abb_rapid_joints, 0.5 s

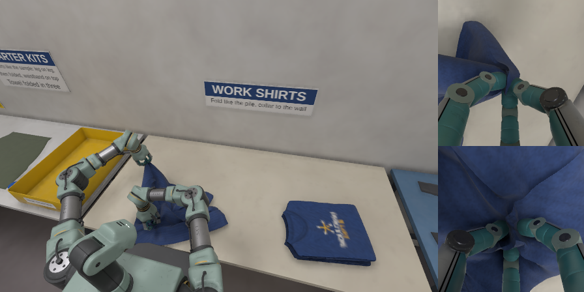R joints 87 -20 -105 74 -116 91 121, 385 212 19, 0 0 -100, -59 81 1, 12, tips 0 -11 148, 13 8 148, -14 8 148. L joints 92 44 -84 75 -135 99 47, 659 348 170, 34 6 -94, 65 71 28, 0, tips 0 4 147, 12 -6 149, -6 -5 148. Torso joints 322. Base. Camera -83 -312 1045, 72 22 -66, 26 -96 -4
T_ROB_R: MoveAbsJ [87.2,-20.3,-104.5,73.8,-115.5,90.6,121.2], vmax, fine, tool0;
T_ROB_R: g_MoveTo 12.1;
T_ROB_R: Set_thumb [0.0,-10.9,148.4];
T_ROB_R: Set_index [13.0,7.9,148.0];
T_ROB_R: Set_middle [-13.8,8.2,147.7];
T_ROB_L: MoveAbsJ [91.8,44.0,-83.8,75.5,-134.7,99.0,46.7], vmax, fine, tool0;
T_ROB_L: g_MoveTo 0.3;
T_ROB_L: Set_thumb [0.0,3.7,147.5];
T_ROB_L: Set_index [11.8,-5.8,148.8];
T_ROB_L: Set_middle [-5.7,-5.1,148.5];
Set_torso [322.4];
Set_base [0.0,0.0,0.0];

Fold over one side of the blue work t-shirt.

T_ROB_R: MoveAbsJ [87.0,-20.4,-104.8,73.5,-115.6,90.4,121.0], vmax, fine, tool0;
T_ROB_R: g_MoveTo 0.0;
T_ROB_R: Set_thumb [0.0,5.8,138.7];
T_ROB_R: Set_index [-7.0,-4.0,135.6];
T_ROB_R: Set_middle [5.6,-2.8,136.5];
T_ROB_L: g_MoveTo 10.7;
T_ROB_L: Set_thumb [0.0,-12.3,137.9];
T_ROB_L: Set_index [-10.6,6.0,134.8];
T_ROB_L: Set_middle [13.6,7.5,134.3];
Set_base [-0.1,-0.1,0.0];
